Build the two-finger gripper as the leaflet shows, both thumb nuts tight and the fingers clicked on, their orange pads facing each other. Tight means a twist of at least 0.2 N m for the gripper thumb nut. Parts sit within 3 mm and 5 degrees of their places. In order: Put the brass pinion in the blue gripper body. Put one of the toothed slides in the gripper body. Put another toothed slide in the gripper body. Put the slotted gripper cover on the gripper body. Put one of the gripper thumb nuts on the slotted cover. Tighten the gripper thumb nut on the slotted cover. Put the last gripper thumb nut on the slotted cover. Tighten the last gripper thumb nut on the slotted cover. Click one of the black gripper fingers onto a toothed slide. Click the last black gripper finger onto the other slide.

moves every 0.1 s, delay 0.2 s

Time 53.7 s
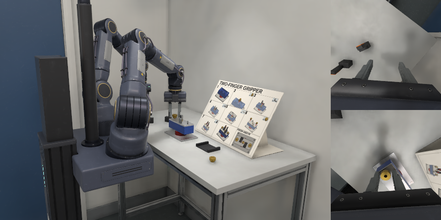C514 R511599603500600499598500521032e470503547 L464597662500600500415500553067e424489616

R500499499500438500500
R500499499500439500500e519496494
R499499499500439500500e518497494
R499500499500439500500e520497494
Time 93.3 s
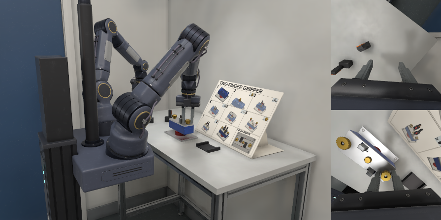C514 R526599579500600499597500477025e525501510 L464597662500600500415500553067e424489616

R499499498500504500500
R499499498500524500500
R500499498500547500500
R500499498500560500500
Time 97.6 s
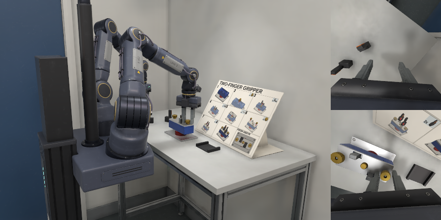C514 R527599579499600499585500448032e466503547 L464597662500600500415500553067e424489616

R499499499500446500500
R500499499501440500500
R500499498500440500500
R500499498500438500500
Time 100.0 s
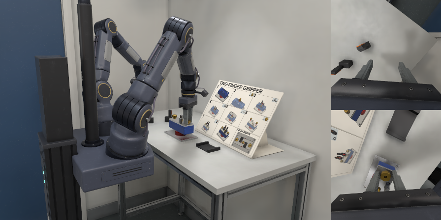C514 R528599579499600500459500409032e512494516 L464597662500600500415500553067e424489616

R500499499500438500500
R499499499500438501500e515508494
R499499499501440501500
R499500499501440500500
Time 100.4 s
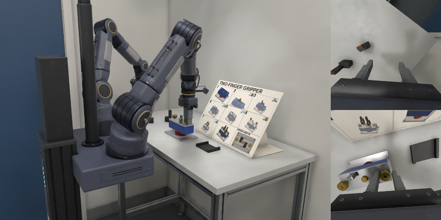C514 R527599579499600499555499416032e521499512 L464597662500600500415500553067e424489616

R500500499500451500468
R500499499500476500500
hold
hold
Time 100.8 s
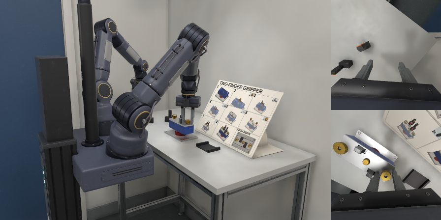C514 R526599579500600498597500475032e526502510 L464597662500600500415500553067e424489616

R500499499500500500500
hold
R500499499500513500500
R500499498500537500500
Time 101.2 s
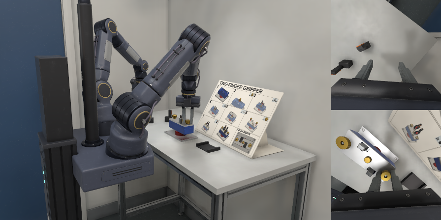C514 R526599579500600499597500477024e526502510 L464597662500600500415500553067e424489616

R500499498500554500500
R500500498500561500500
R500500498500562500500
R500500499500562500500
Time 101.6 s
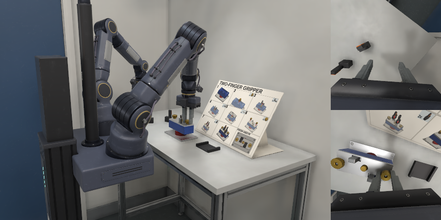C514 R527599579499600499563500423024e521499512 L464597662500600500415500553067e424489616

R500500498500561500500
R500500498500561500500e480492510
R500500498500562500500
R500500498500561500500
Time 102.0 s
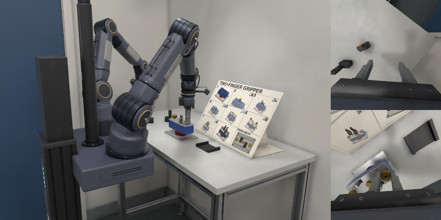C514 R528599579499600500480500402024e514495515 L464597662500600500415500553067e424489616

R500500498499561500500
R500500498499561500500
R500500498499562500500
R499500498499562500500
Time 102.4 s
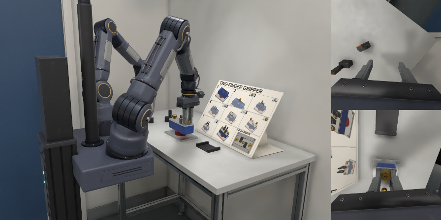C514 R528599578499600501412500452024e507493519 L464597662500600500415500553067e424489616

R499500498500562500500
R499500498500561500500
R499500498500561500500e478499515
R499500498500561500500e477500515
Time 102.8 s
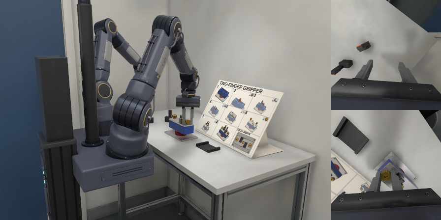C514 R528599578500600501408500538024e499491524 L464597662500600500415500553067e424489616

R499500498500561500500e478502515
R499500498500562500500e478503515
R499500498500561500500 L502499498500500500493
R499500498500561500500 L506499498
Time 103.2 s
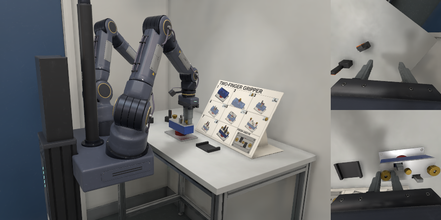C514 R527599577501600501471500596024e490492529 L464597662500600500415500553067e424489616

R499500498500560500500 L518499495
R499500498500561500500 L535498492
R499500498500561500500 L552498488
R499500498500561500500 L563499484
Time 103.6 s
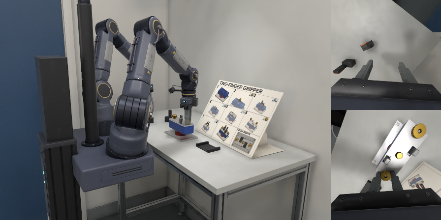C514 R526599578501600500555500583024e481494535 L471597661500600500415500553059e428490617

R499500499500561500500 L563501483
R499500499500561500500e477515518 L558502484
R499500499500561500500e478517519 L543503488500500500500
R499500499500560500500e480517517 L525501493
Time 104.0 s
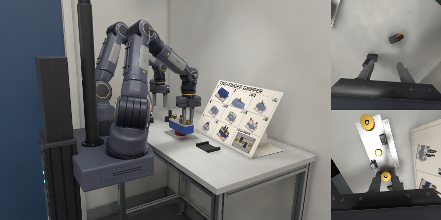C514 R526599579500600499599500511024e472498542 L497597654499600500415499553060e443494619

R499500499500548500500e486514513 L511500496
R499500499500525500500
hold
L500499499
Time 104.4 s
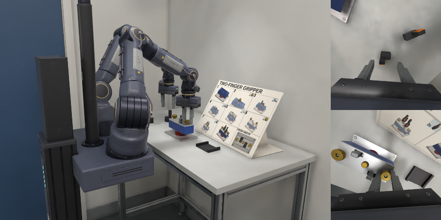C514 R527599579500600499586500448024e466503547 L504598652499600500416499553060e448497619

hold
R500500499500500500515
R500500499500500500508
L499498499
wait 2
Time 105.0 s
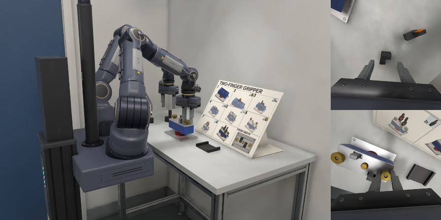C514 R527599579500600499585500448024e466503547 L504598652499600500416499554060e448497619

L500499499
R499499498500487500500 L500502499
R499499498500463500500 L499508498
R500499498500445500500 L498517498
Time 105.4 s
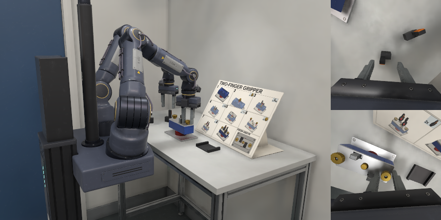C514 R526599579500600499588500453032e466503547 L504598653499600500416499554060e448497619

R501499499500439500500 L499527499
R500499499500439500500 L499532499
R499499499500439500500 L499532498
R499499498500439500500e521490487 L499525498
